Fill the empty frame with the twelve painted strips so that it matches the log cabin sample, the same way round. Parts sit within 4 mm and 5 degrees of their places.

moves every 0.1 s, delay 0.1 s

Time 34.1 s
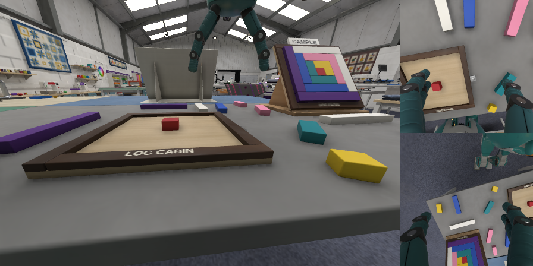C519 R581448275500600500401500512126t500425646i512574647m488574647e616414214 L515490329500600500599500488126t500575645i512426647m488426647e444443310

hold
R500497499e497495497 L500496500
R500490499501500500500e492484491 L500489500501500500500e501494499
R499481498e487471486 L500479499e501488497
R499474497501500500500e484464484 L500473499501500500500e502481494
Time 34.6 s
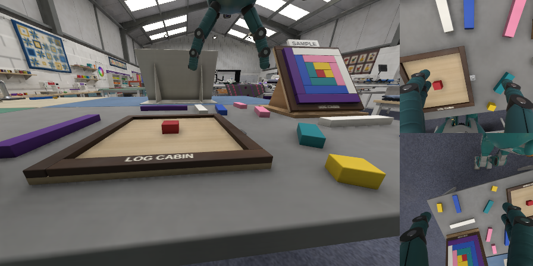C520 R579448273500600501401500512126t500425646i512574647m488574647e613415210 L514490327500600501599500488126t500575645i512426647m488426647e442446308

R500472498501500500500e483463485 L500471499501500500500e502477492
R500474498e484464487 L500474499e502477492
R500479499e485466488 L500478500e502477490
R500480499501500500500e485467489 L500479500501500500500e502477489
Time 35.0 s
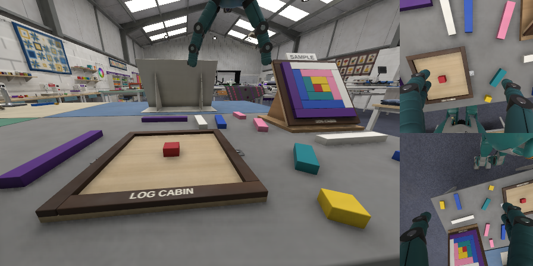C520 R579445272500600502401500512126t500425646i512574647m488574647e606408205 L514487327500600502599500488126t500575645i512426647m488426647e444445305

R500480499e487469491 L500480499e502478488
R500481500e491471494 L500481499e504479487
R500484502e495474499 L500486500499500500500e506481485
R501490504499500500500e495476502 L500493502498500500500e507484483
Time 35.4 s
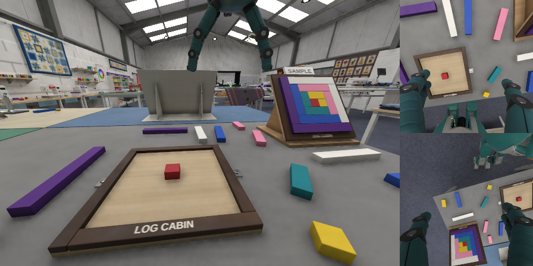C519 R581451268500600503401500512126t500425646i512574647m488574647e603409196 L516492323500600503599500488126t500575645i512426647m488426647e448450296

R501499505498500500500 L500503503498500500500
R501504505498500500500 L500507502498500500500
hold
hold
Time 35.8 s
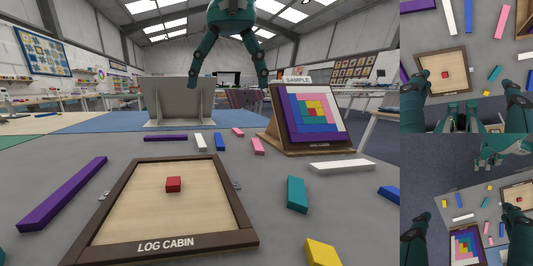C519 R580456274500600499401500512126t500425646i512574647m488574647e599407203 L514499328500600499599500489126t500575645i512426647m488426647e448452296

hold
L497499498501499500500t500498500i500502500m500502500
L494500499500497500500t500490500i500510500m500510500
L488500499500494500500t500488500i500512500m500512500
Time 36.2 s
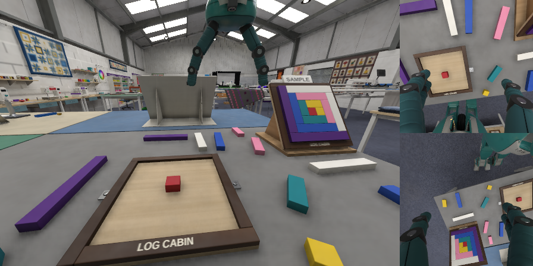C519 R580455274500600500401500512126t500425646i512574647m488574647e599407203 L513497327500600500599500490126t500574646i512427647m488427647e447451296

L482500497500492500500t500489500i500511500m500511500
L475501494500491500500t500492500i500511500m500511500
L469501493500489500500t500494500i500511500m500511500
L463501493500489500500t500494500i500511500m500511500
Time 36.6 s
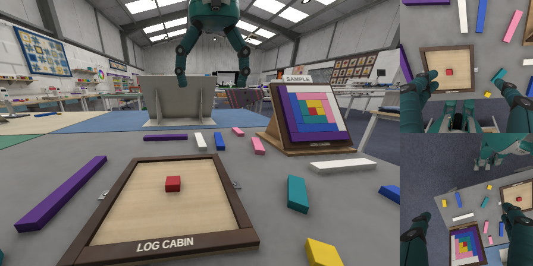C519 R580455274500600500401500512126t500425646i512574647m488574647e599407202 L504498326500600500600500502101t500560646i512442647m488442647e439451296

L459501492500489500500t500494500i500510500m500510500
L458502490500489500500t500493500i500504500m500504500
L458503489499489501500t500493500i500504500m500504500
L458503488499488501500t500499500
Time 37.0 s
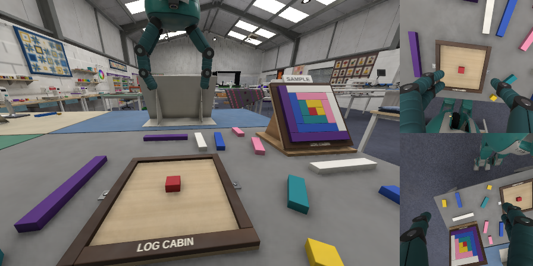C519 R580455274500600500401500512126t500425646i512574647m488574647e599407202 L486499322500600501598500519084t500553646i512452647m488452647e420452294

L459505487500488500500t500491500i500511499m500511499
L460507486500489500500t500497500i500501500m500501500
L460509485499489500500t500498500i500501500m500501500
L462511483499489500500t500500499i500496500m500496500
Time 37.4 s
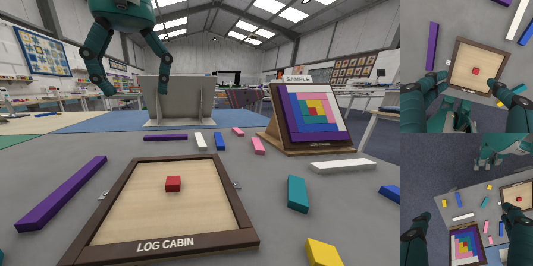C519 R580455274500600500401500512126t500425646i512574647m488574647e599407202 L468502316500600501593500536073t500547646i512457647m488457647e402453287

L463513481500489501500
L465514479500489501500e468499473
Re502499500 L467515478500489500500
L467516477500489500500
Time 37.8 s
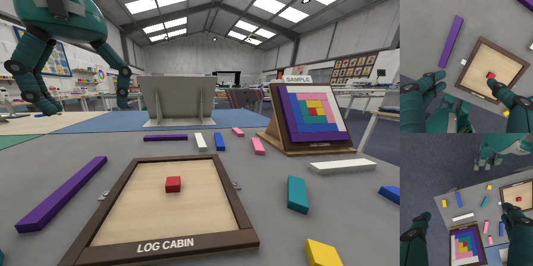C519 R580455274500600500401500512126t500425646i512574647m488574647e599407202 L452508307500600501586500552075t500547645i512455646m488455646e387454276

L468519478499489500500
L471515481499489500500
L474511483500489500500
L479509486500490500500
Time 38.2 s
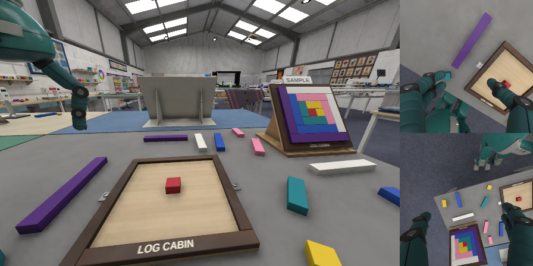C520 R579454271500600500401500512126t500425646i512574647m488574647e599406199 L438514295500600500576500565075t500547645i512455646m488455646e374453261

L484508489500491500500
L489505493500494501500
L493503495500496501500
hold
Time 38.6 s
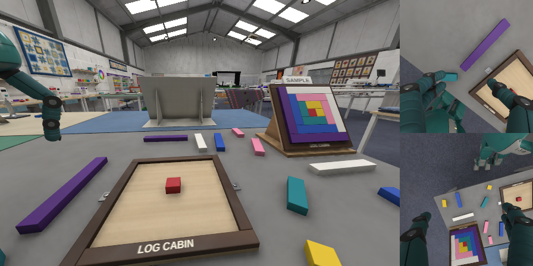C520 R579454271500600500401500512126t500425646i512574647m488574647e599406199 L432517291499600501568500574075t500547645i512455646m488455646e369452252

hold
L500500500
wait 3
R503500499501501501500
R507501497501501502500
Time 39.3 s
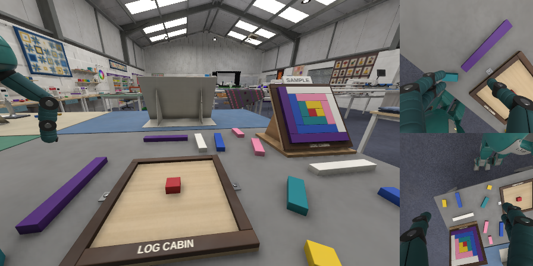C520 R579454271500600500401500512126t500425646i512574647m488574647e599406199 L431518291499600501567500574075t500547645i512455646m488455646e368452251

R511502495501501503500
R513504493501502503500e511507490
R514505492501502504500
R516507491501502505500e516512487
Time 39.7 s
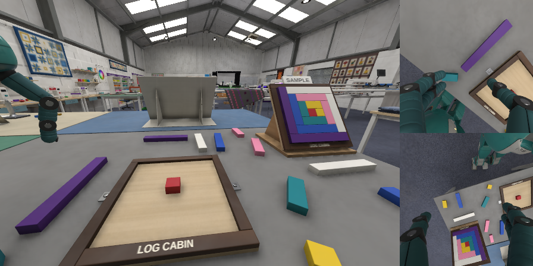C520 R584456268496600502401495515126t500425646i512574647m488574647e603409196 L431518291499600501567500574075t500547645i512455646m488455646e368452251

R517510491501501506500
R516513491501501507500e521519487
R514517492501500508500
R511520492501499509500e523525491
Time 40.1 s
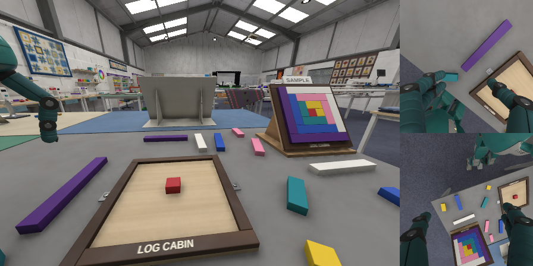C520 R591461264486599504402485516126t500425646i512574647m488574647e611416190 L431518291499600501567500574075t500547645i512455646m488455646e368452251

R507524494500497509500
R501527496499495509500e523530500
R495529498498493510500e524534506
R489530500498491510500e522534511
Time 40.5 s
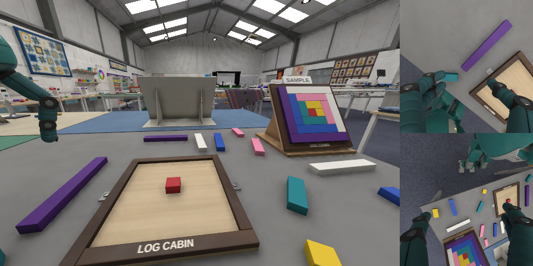C520 R592471262471596503405471511126t500425646i512574647m488574647e622428188 L431518291499600501567500574075t500547645i512455646m488455646e368452251

R482530501498489509500e520534516
R475530501498487509500
R469529502497484507500e514531529
R465527502497483506500
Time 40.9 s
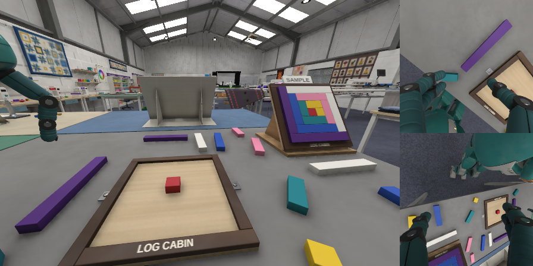C520 R583484262458591493409458495126t500425646i512574647m488574647e630442195 L431517291499600501567500574075t500547645i512455646m488455646e368452251

R462525502498481504500e506524539
R462526501499480502500e500517541
R461525502501480499500e495512544
R463529505502480497500e491510546
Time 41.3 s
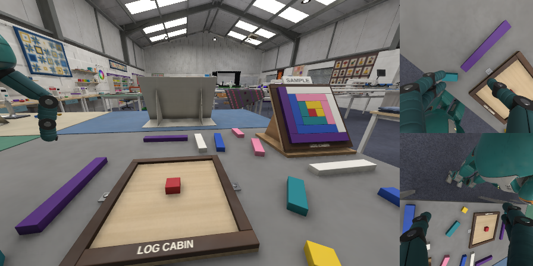C520 R567499261459588478417454470126t500425646i512574647m488574647e635456211 L432520289499600501566500575075t500547645i512455646m488455646e369454249

R466526508506480495500e487503544
R469529510507481494500e484500543
R472529511509482494500e482498540
R476525513511483493500e480494534
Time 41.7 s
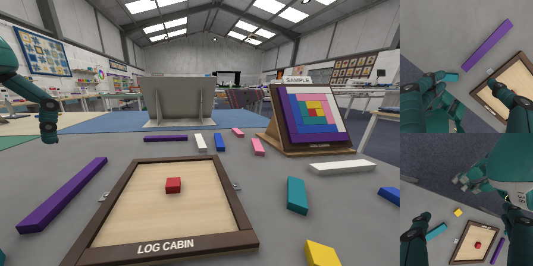C520 R552509266473593475426464443126t500425646i512574647m488574647e628457233 L431518291499600501567500574075t500547645i512455646m488455646e368452252

R479525512511484493500e479494532
R482522512511484494500e479491527
R484521511510485494500e480492525
R486515510510486494500e481490520
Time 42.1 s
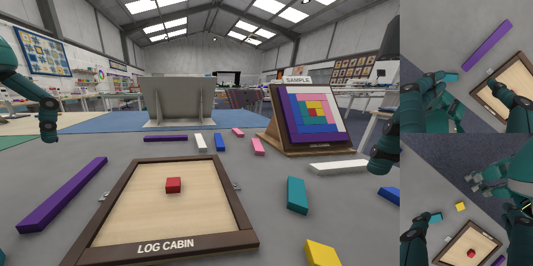C520 R543520272488598485441481421126t500425646i512574647m488574647e618454247 L431518291499600501567500574075t500547645i512455646m488455646e368452252

R489514508509488495500e482491516
R491511507508489496500e485491513
R493509505506491497500e487493510
R495507503504493497500
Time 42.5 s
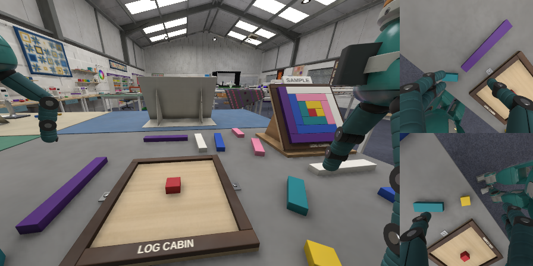C520 R539526276498600497456496410126t500425646i512574647m488574647e610450255 L431518291499600501567500574075t500547645i512455646m488455646e368452251

R497503503503495498500e493495504
R499503501
hold
hold
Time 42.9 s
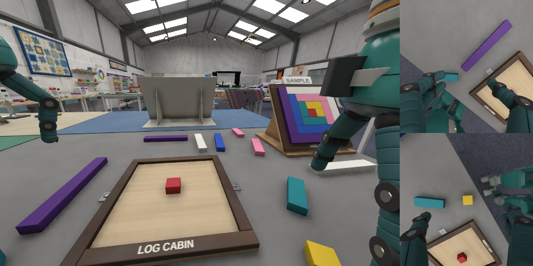C520 R538527277500600500461500408126t500425646i512574647m488574647e607448257 L431518291499600501567500574075t500547645i512455646m488455646e368452251

R500502500t500506500i500494500m500494500
R500504500t500512500i500488500m500488500
R500507499i500489500m500489500
R501511498t500510499i500489499m500489499
R501515498t500507500i500489500m500489500
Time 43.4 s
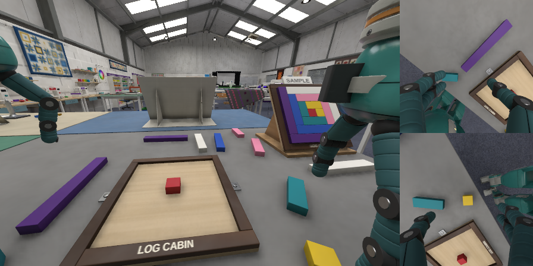C520 R538529277500600500461500408111t500435646i512563647m488563647e607449258 L431518291499600501567500574075t500547645i512455646m488455646e368452251

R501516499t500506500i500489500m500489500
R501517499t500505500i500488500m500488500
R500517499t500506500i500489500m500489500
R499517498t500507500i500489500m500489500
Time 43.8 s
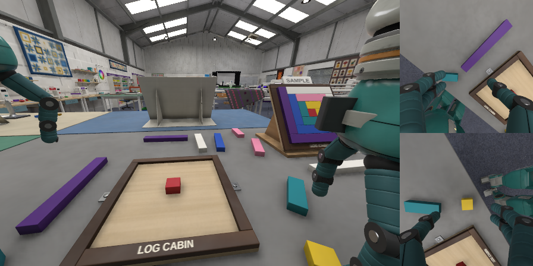C520 R538536276500600500461500408091t500443646i512551647m488551647e607453259 L431518291499600501567500574075t500547645i512455646m488455646e368452251

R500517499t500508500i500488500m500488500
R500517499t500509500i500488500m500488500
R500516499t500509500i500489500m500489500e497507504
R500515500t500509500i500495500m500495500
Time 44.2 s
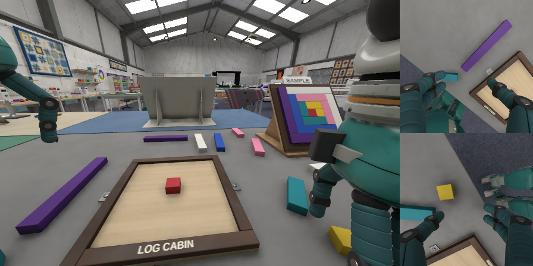C520 R538544275500600500461500408069t500452646i512537647m488537647e606458261 L431518291499600501567500574075t500547645i512455646m488455646e368452251

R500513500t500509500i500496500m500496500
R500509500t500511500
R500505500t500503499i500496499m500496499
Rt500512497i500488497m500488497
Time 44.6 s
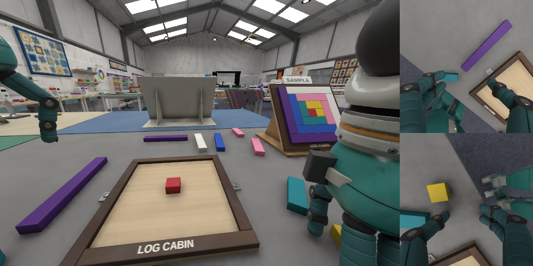C520 R538549275500600500461500408052t500463646i512531647m488531647e606461262 L431518291499600501567500574075t500547645i512455646m488455646e368452251

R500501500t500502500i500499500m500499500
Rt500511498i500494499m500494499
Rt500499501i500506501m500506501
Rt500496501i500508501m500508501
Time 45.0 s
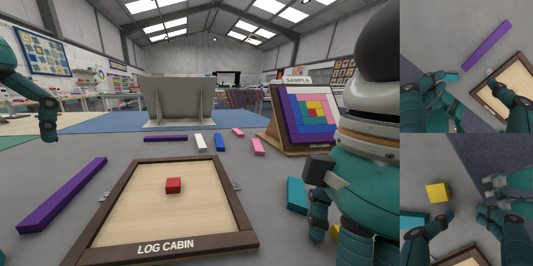C520 R538550275500600500461500408039t500470645i512526646m488526646e606462262 L431518291499600501567500574075t500547645i512455646m488455646e368452251

R500498500t500489501i500512501m500512501
R500495499500499500500
R501491499t500495500
R501488500500499500500
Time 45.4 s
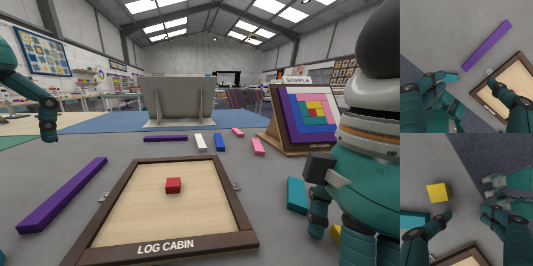C520 R538549275500600500461500408054t500464645i512535647m488535647e606461262 L431518291499600501567500574075t500547645i512455646m488455646e368452251

R501484501500499500500
R502482500500498500500
R505483501
R509486504500499500500
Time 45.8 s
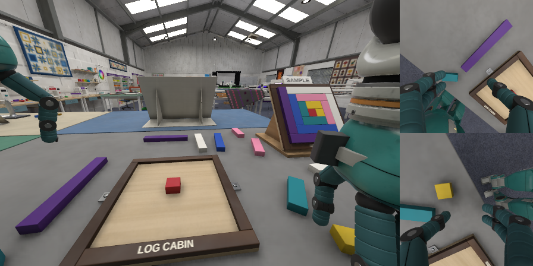C520 R539542275500600500463500407057t500462645i512537647m488537647e607457260 L431518291499600501567500574075t500547645i512455646m488455646e368452251

R514491506500499500500
R517495507500498500500
R518498506
R518500506500499500500
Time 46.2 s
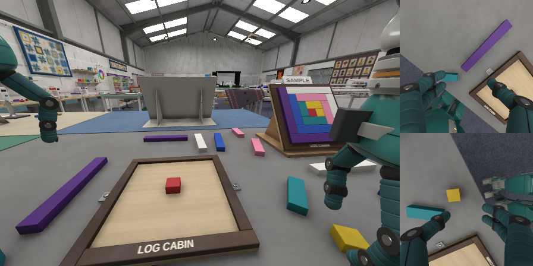C520 R544538277500600500465500406057t500462645i512537647m488537647e612454255 L431518291499600501567500574075t500547645i512455646m488455646e368452251

R517503506500498500500e508497490
R516505506
R510508505500499499500
R504511503500499499500
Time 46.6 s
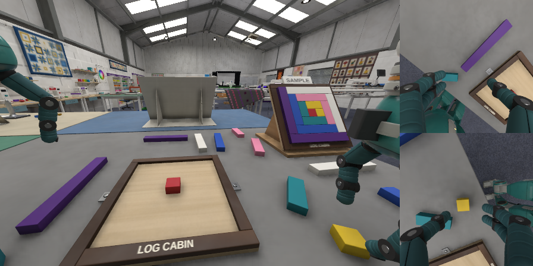C520 R552539280500600500467500405057t500462645i512537647m488537647e616454251 L431518291499600501567500574075t500547645i512455646m488455646e368452251

R500509501500499500500
R500505500
hold
hold
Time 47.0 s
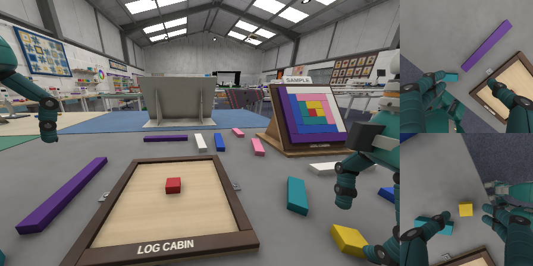C520 R553542281500600500469500405057t500462645i512537647m488537647e616456251 L431518291499600501567500574075t500547645i512455646m488455646e368452251

hold
R500501500
R500504500
R500506500
R500506500
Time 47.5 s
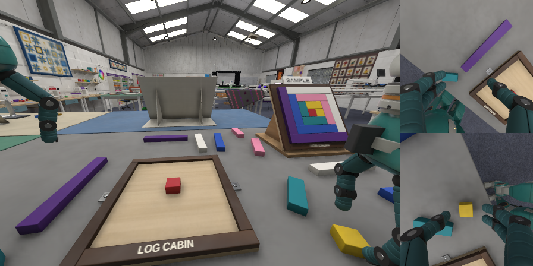C520 R553543281500600500469500405057t500462645i512537647m488537647e616456251 L431518291499600501567500574075t500547645i512455646m488455646e368452251

R500505500
R499505500
R499506500
R500506500500499500500
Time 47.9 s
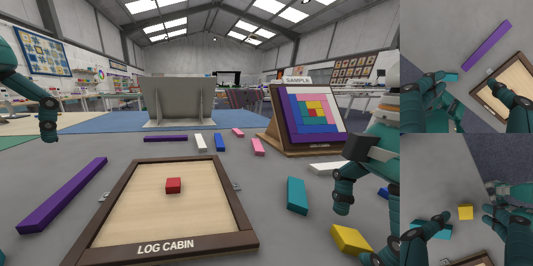C520 R553546281500600500469500405057t500462645i512537647m488537647e615458252 L431518291499600501567500574075t500547645i512455646m488455646e368452251

R500505500
R500505500
R500505500
R501505500
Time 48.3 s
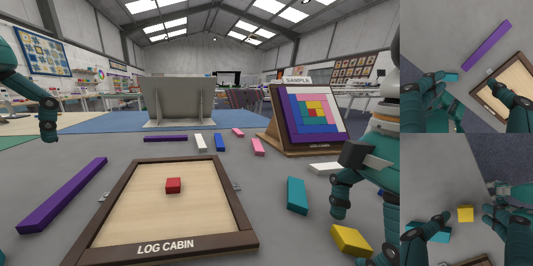C520 R553548281500600500469500405057t500462645i512537647m488537647e615459253 L431518291499600501567500574075t500547645i512455646m488455646e368452251

R501504499
R500502499
hold
hold
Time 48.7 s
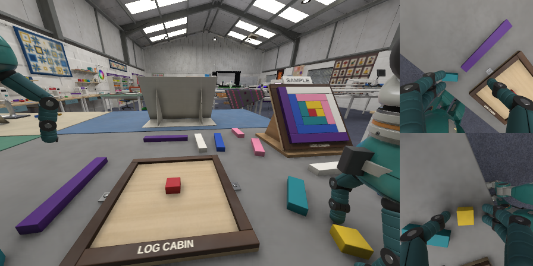C520 R553550280500600500469500405057t500462645i512537647m488537647e615460253 L431518291499600501567500574075t500547645i512455646m488455646e368452251

R499500501
R498500501
hold
hold
hold
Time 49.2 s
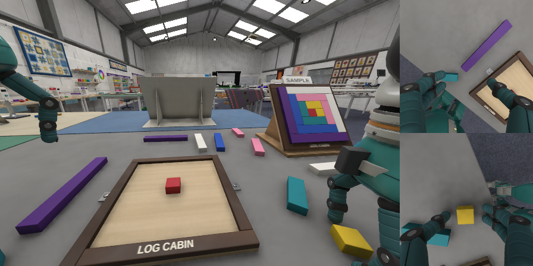C520 R552550281500600500469500405057t500462645i512537647m488537647e615460253 L431518291499600501567500574075t500547645i512455646m488455646e368452251

Rt500505500i500495500m500495500
hold
Rt500505500i500495500m500495500
Rt500505500i500495500m500495500
Rt500505500i500495500m500495500
Rt500505500i500495500m500495500
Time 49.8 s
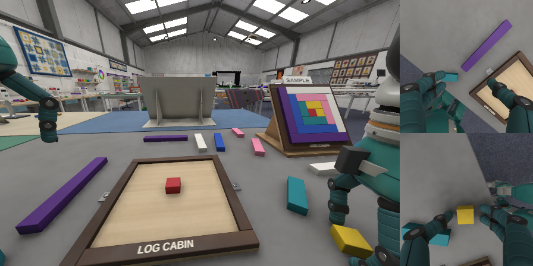C520 R552550281500600500469500405047t500467645i512532647m488532647e615460253 L431518291499600501567500574075t500547645i512455646m488455646e368452251

Rt500505500i500495500m500495500
Rt500505500i500495500m500495500
Rt500505500i500495500m500495500
Rt500505500i500495500m500495500
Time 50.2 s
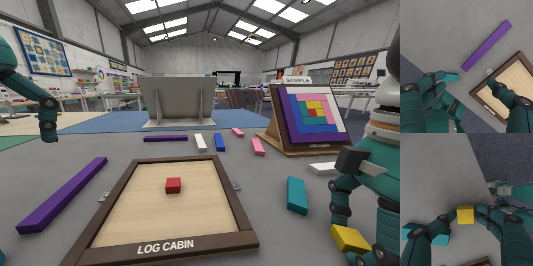C520 R552550281500600500469500405035t500473645i512526647m488526647e615460253 L431518291499600501567500574075t500547645i512455646m488455646e368452251

Rt500505500i500495500m500495500
Rt500505500i500495500m500495500
Rt500501500i500499500m500499500
Rt500505499i500497499m500496499
Rt500509497i500494498m500493498
Rt500512496i500491497m500491497
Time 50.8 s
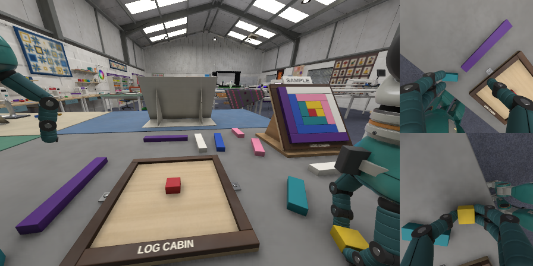C520 R552550281500600500469500405026t500478646i512521647m488521647e615460253 L431518291499600501567500574075t500547645i512455646m488455646e368452251

Rt500511496
Rt500512496i500490497m500490497
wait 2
R500497500
R500493500
R500485500
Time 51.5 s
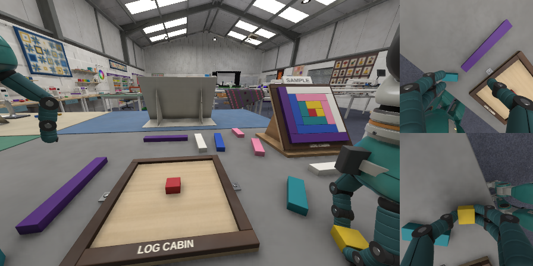C520 R552549281500600500469500405025t500479645i512521647m488521647e615460253 L431518291499600501567500574075t500547645i512455646m488455646e368452251

R498480501
R488477506500498500500
R478478511500496500500
R470484516500494500500e476491522
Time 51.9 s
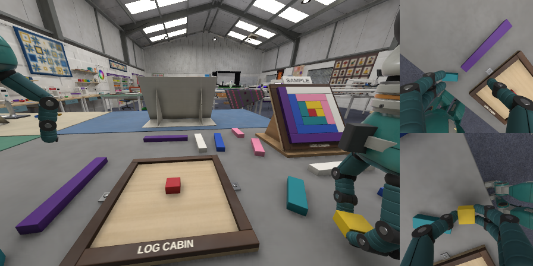C520 R550541282500600500471500404025t500479645i512521647m488521647e614456253 L431518291499600501567500574075t500547645i512455646m488455646e368452251

R466490517500493500500
R463494517500492500500
R461496517500492500500
R460498517500493500500
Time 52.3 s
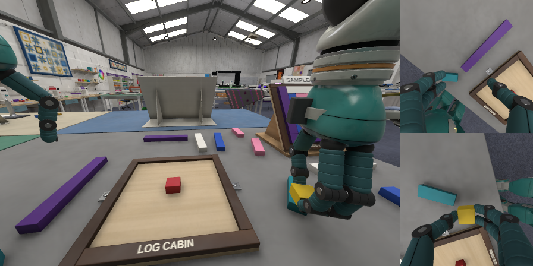C520 R536536289500600500481500402025t500479645i512521647m488521647e602454263 L431517291499600501567500574075t500547645i512455646m488455646e368452251

R460499516500493500500
R461500516501492501500
R461501516501492501500
R460501517501493500500
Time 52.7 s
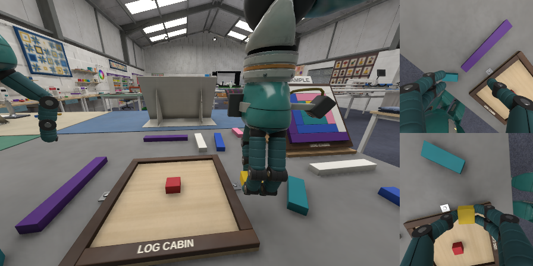C520 R519535296500600500492500400025t500479645i512521647m488521647e587456273 L431517291499600501567500574075t500547645i512455646m488455646e368452251

R460501518500493500500e459503512
R462502518500493500500
R466504517501493500500
R475509512501495501500
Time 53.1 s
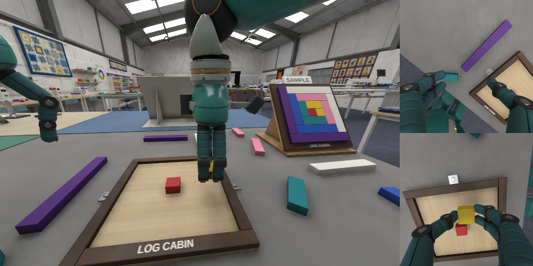C520 R501536304500600499503499400025t500479645i512521647m488521647e569459279 L431517291499600501567500574075t500547645i512455646m488455646e368452251

R485511508501497501500
R494511504500498500500
R498508501
R500504500
